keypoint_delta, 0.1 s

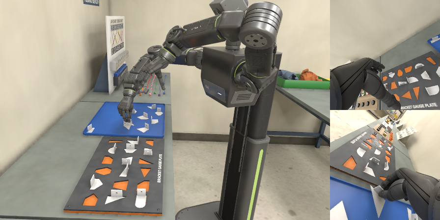R -164 485 1136, 4 100 3, -31 4 -95, 0, tips 13 34 105, 20 45 105, 6 44 106, -8 35 47, -18 35 43. L -44 247 878, 0 100 0, 94 0 33, 81, tips 13 10 103, 18 -89 104, 3 -90 105, -11 -90 102, -24 -88 86. Base. Camera 571, 1 35 94, 100 -4 0

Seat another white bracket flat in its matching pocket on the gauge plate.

R528500430498499502501499501t501514495i498494497m499492496r500499501l500500500 L500500500500500500500500500 B500500500
